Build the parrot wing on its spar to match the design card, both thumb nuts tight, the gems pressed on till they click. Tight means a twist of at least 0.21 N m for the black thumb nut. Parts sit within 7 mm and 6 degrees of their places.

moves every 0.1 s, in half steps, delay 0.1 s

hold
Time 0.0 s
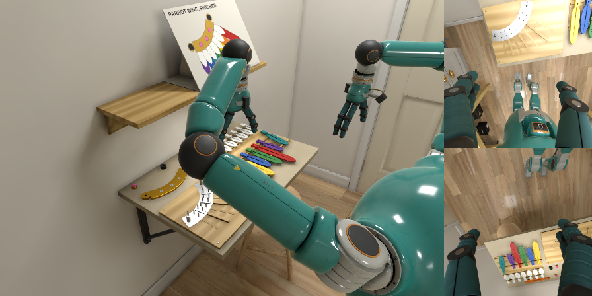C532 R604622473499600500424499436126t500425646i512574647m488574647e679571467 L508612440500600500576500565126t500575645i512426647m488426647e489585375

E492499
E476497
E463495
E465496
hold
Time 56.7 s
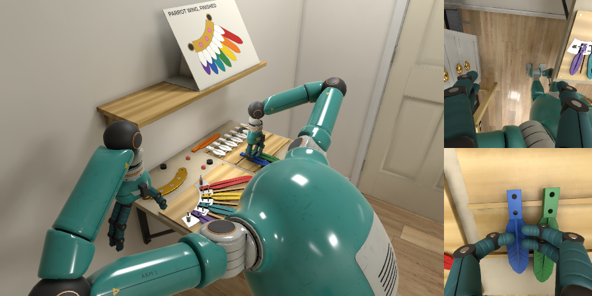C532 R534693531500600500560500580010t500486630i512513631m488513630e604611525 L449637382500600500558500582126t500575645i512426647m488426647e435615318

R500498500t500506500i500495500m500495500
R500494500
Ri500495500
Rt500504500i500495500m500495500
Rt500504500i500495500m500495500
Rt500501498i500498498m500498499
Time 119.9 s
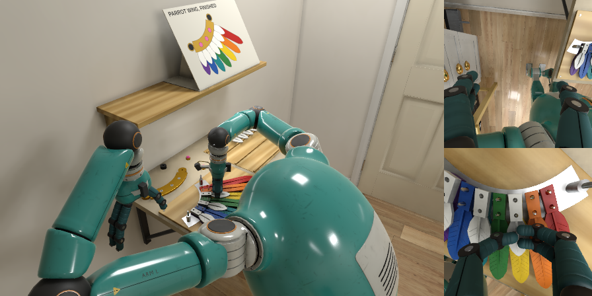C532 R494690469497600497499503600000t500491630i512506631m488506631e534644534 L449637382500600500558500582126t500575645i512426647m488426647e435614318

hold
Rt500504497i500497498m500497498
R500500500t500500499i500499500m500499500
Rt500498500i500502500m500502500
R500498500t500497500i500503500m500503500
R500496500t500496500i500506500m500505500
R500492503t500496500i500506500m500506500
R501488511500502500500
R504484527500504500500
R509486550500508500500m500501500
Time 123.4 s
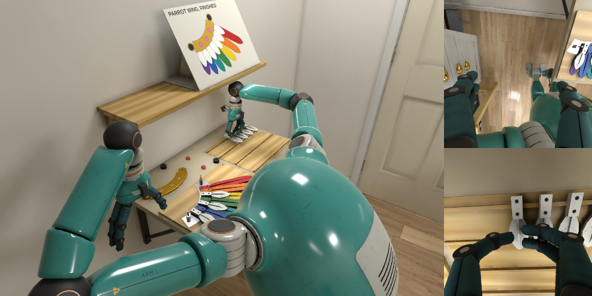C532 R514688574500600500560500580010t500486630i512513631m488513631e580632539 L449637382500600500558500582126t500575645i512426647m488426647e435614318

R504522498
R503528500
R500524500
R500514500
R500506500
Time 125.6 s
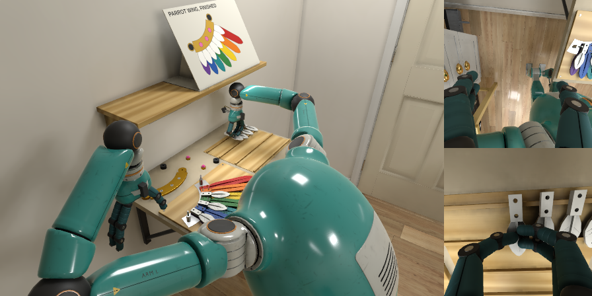C532 R515689574500600500560500580000t500492630i512506631m488506631e581632539 L449637382500600500558500582126t500575645i512426647m488426647e435614318

hold
R500500500
hold
R498500499
R496498489500496500500
R493496474500492500500
R487494449500484500500e508486496
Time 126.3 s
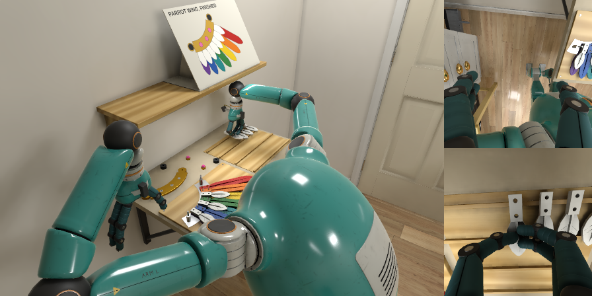C532 R515687573500600500560500580000t500492630i512506631m488506631e581632539 L449637382500600500558500582126t500575645i512426647m488426647e435614318

R482492427500476500500
R475488409500472500500
R475486400500470500500
R473488396498468499500
R473488396498466499500
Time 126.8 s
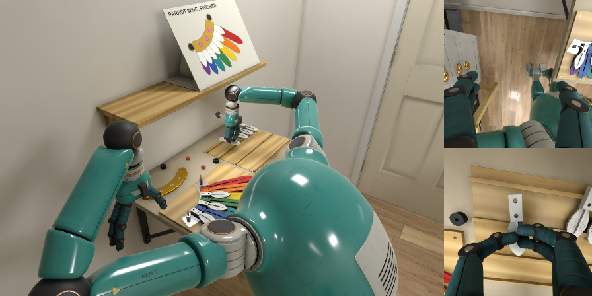C532 R510685556500600501544499590000t500492630i512506631m488506631e583629538 L449637382500600500558500582126t500575645i512426647m488426647e435615318

R473488396498468499500
R473486396500468500500
R473488396498468499500e457506506
R472488394497466500500e447506506
R474488395498466499500
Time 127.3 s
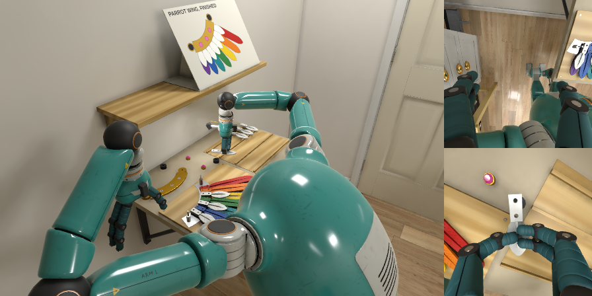C532 R502681526500600501511499599000t500492630i512506631m488506631e575631540 L449637382500600500558500582126t500575645i512426647m488426647e435615318

R473488396498468499500
R473490396498468499500
R473492399500468500500
R477502407500470500500
R481514421498476499500
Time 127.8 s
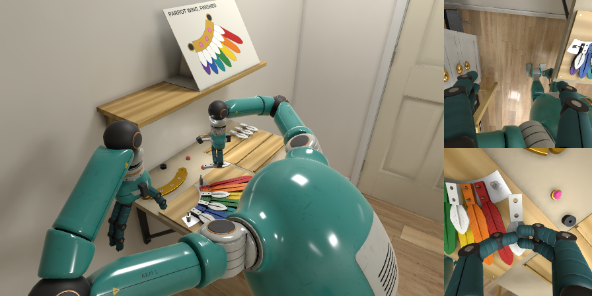C532 R495678501500600501484499599000t500492630i512506631m488506631e554635540 L449637382500600500558500582126t500575645i512426647m488426647e435615318

R485524445497484500500
R491528467499490502500
R497524485500494500500
R498514496
hold
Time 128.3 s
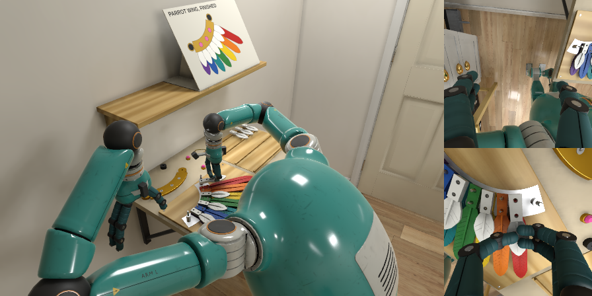C532 R491683485500600501467499594000t500492630i512506631m488506631e541640537 L449637382500600500558500582126t500575645i512426647m488426647e435615318

hold
hold
R500504500
R500508500
R502510501
R502514501
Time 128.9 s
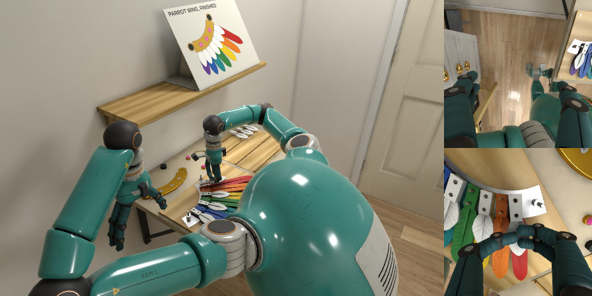C532 R491685485500600500467500594000t500492630i512506631m488506631e541641537 L449637382500600500558500582126t500575645i512426647m488426647e435615318

R502516501
R500516500
R500514500
R500510500
R500506500
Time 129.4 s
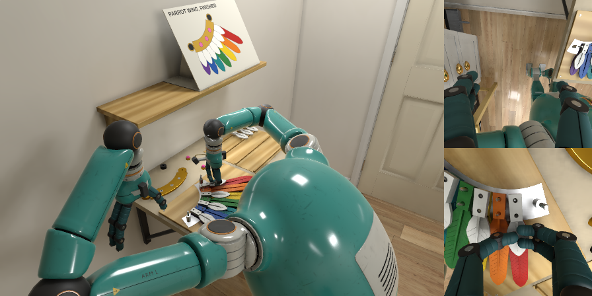C532 R491689485500600500467500594000t500492630i512506631m488506631e542643537 L449637382500600500558500582126t500575645i512426647m488426647e435615318

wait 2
Rt500504497i500497498m500497498
R500500500t500499500i500499500m500499500
Rt500498500i500502500m500502500
Rt500497500i500503500m500503500
R500496500t500494500i500507500m500507500
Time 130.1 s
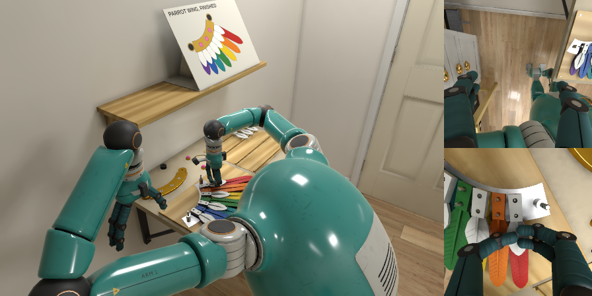C532 R491690485500600500467500594000t500491630i512506631m488506631e542644537 L449637382500600500558500582126t500575645i512426647m488426647e435615318

R500492503t500496500
R503486510500504500500
R507486523500508500500e527478508
R514488547500514500500e547478512
R521492570500520500500e570482515
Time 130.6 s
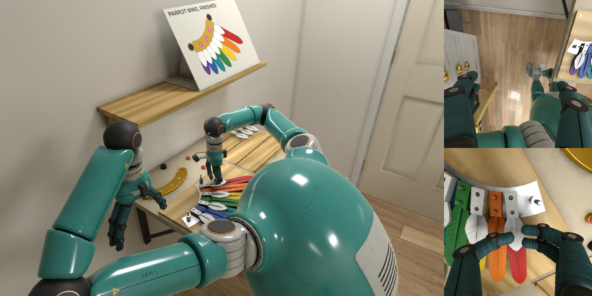C532 R491687486500600500468500595010t500486630i512513631m488513631e545641538 L449637382500600500558500582126t500575645i512426647m488426647e435615318

R525496587499524502500e587482513
R528498596499528502500e589476507
R531502602500528500500e590476503
R529502602500528500500e578476498
R529502602500528500500e569474494
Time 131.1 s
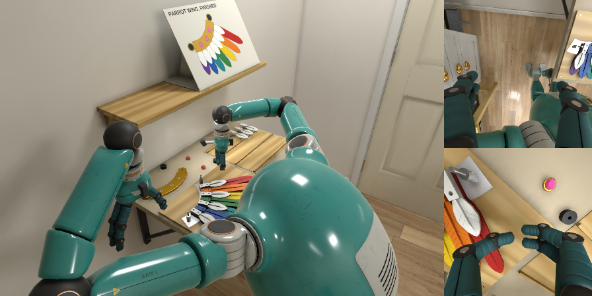C532 R499686510500600500492500600010t500486630i512513631m488513631e567635541 L449637382500600500558500582126t500575645i512426647m488426647e435615318

R531502602501530498500
R530500603503530500500
R530502603502528501500
R531502602502528501500
R531502602500530500500
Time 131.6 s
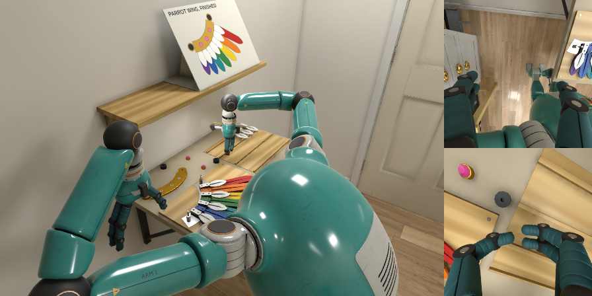C532 R507687538500600500518500598010t500486630i512513631m488513631e582630538 L449637382500600500558500582126t500575645i512426647m488426647e435615318

R530500601500530500500
R531502602503528500500
R531502602503528500500
R530502601502528501500
R527502591500526500500
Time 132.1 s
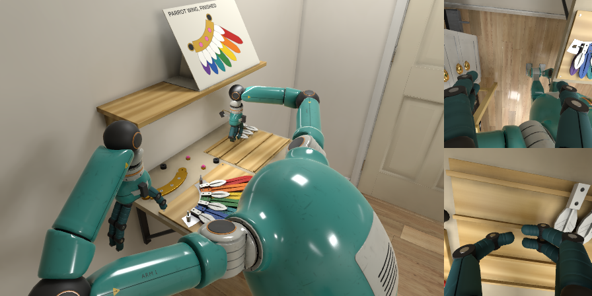C532 R516687565500600500544500590010t500486630i512513631m488513631e585629537 L449637382500600500558500582126t500575645i512426647m488426647e435615318

R523502580501522498500
R518500558503516500500
R513500536503510500500
R505500517500506500500
R501500506500502500500
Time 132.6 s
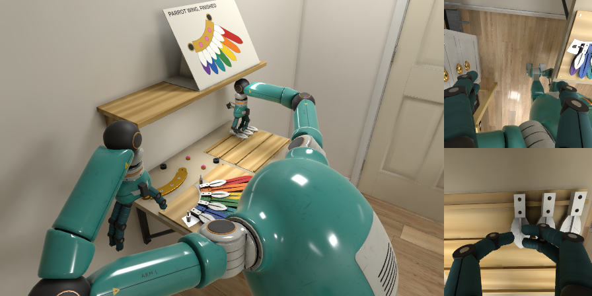C532 R522687583500600500560500580010t500486630i512513631m488513631e582632539 L449637382500600500558500582126t500575645i512426647m488426647e435615318

hold
hold
R501508498
R501516498
R503522500
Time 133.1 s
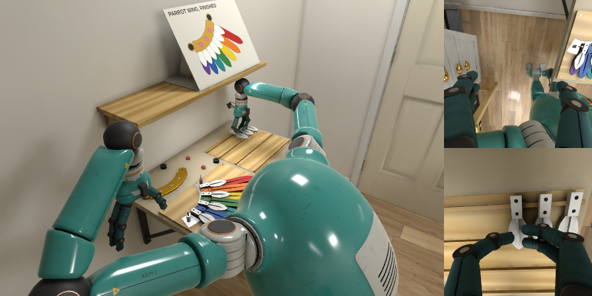C532 R522688584500600500560500580010t500486630i512513631m488513631e581632539 L449637382500600500558500582126t500575645i512426647m488426647e435615318

R503526500
R501522498
R500514500e501496498
R500506500
hold
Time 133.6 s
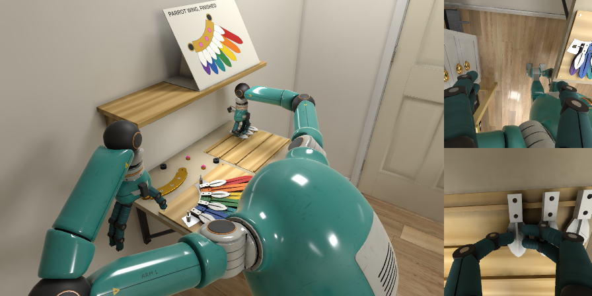C532 R522693584500600500560500580010t500486630i512513631m488513631e582633539 L449637382500600500558500582126t500575645i512426647m488426647e435615318

hold
R500498500t500505500i500496500m500496500
R500494500t500506500i500495500m500495500
Ri500495500m500495500
Rt500504500i500495500m500495500
Rt500504500i500495500m500495500
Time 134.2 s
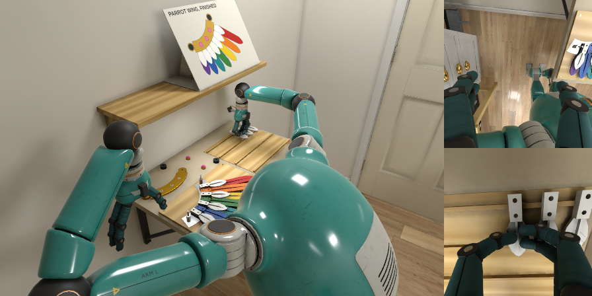C532 R522693584500600500560500580002t500490630i512510631m488509630e582632539 L449637382500600500558500582126t500575645i512426647m488426647e435615318

Rt500501499i500498499m500499499
Rt500503497i500497498m500497498
R498500499t500506495i500495496m500495496
R498498499
R500492500t500507495i500494496m500494497
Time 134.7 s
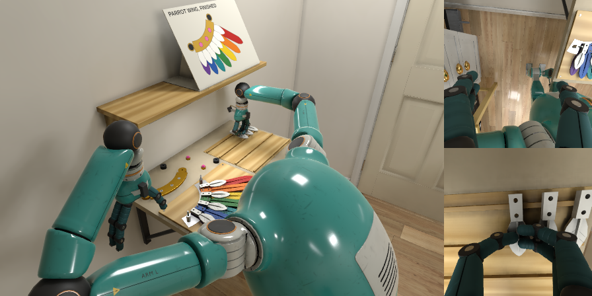C532 R522693584500600500560500580000t500492630i512507631m488507631e582632539 L449637382500600500558500582126t500575645i512426647m488426647e435615318

R500484500
R500478500
R500478500
R500482500
hold
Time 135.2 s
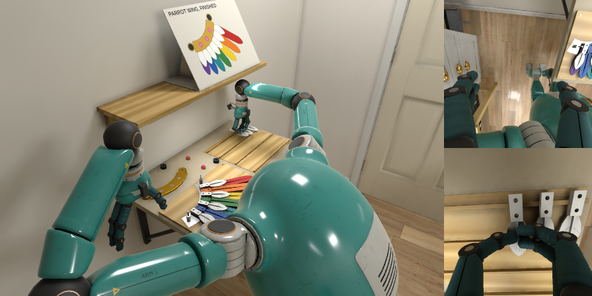C532 R522688583500600500560500580000t500492630i512507631m488507631e582631539 L449637382500600500558500582126t500575645i512426647m488426647e435615318

hold
hold
R497500488
R492500471
R488498447500498500500
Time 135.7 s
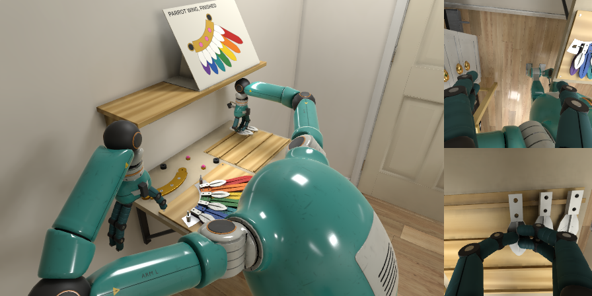C532 R522687583500600500560500580000t500492630i512507631m488507631e582631538 L449637382500600500558500582126t500575645i512426647m488426647e435615318

R482498427
R475496409500496500500
R474496398
R474496392497496500500
R474498395
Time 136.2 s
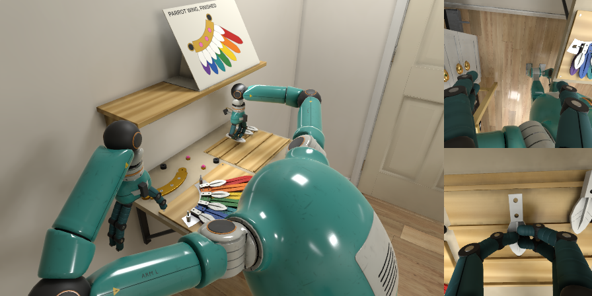C532 R517687562500600501558499581000t500492630i512507631m488507631e587627537 L449637382500600500558500582126t500575645i512426647m488426647e435615318

R473498396497496500500
R472498394
R474498395498496499500
R474498395e464510510
R472496394497496500500
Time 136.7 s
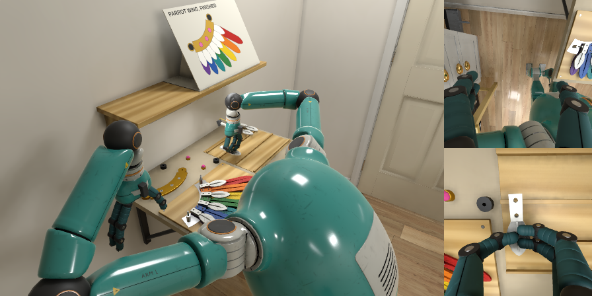C532 R510686537500600501556500583000t500492630i512507631m488507631e584629538 L449637382500600500558500582126t500575645i512426647m488426647e435615318

R475496393
R475498393498496499500
R474498395498496499500
R474498395498496499500
R474498395
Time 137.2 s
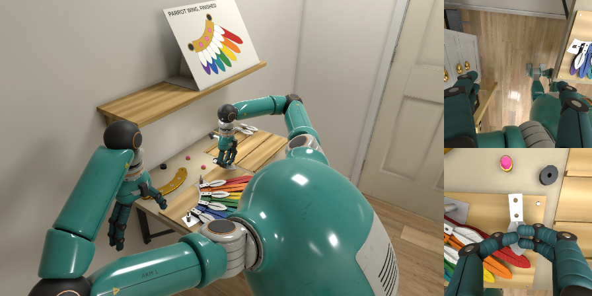C532 R502685506500600501553499585000t500492630i512507631m488507631e567634540 L449637382500600500558500582126t500575645i512426647m488426647e435615318

R474498395498498499500e396514489
R474498395498496499500e388510477
R474498395498496499500
R475500396498496499500
R474500395
